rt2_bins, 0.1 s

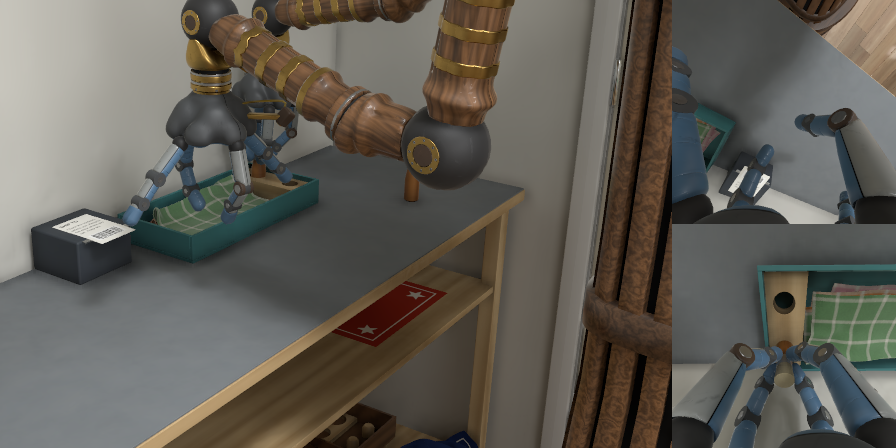R 850 -133 89, 10 1 -99, 60 80 7, 17, tips 0 -17 179, 18 0 178, 0 20 179, -19 0 179. L 548 263 159, 0 0 -100, -100 7 0, 50, tips 0 35 179, 146 0 157, 0 -35 179, -145 0 158. Base. Camera -531 1216 700, 61 -70 -37, -75 -67 3

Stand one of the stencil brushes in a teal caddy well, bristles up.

0 128 128 128 128 128 128 249 128 125 129 132 128 130 128 133 130 124 128 130 128 128 128 128 128 128 189 128 128 128 128 128 128 128 128 128 128 128 128 128 128 128
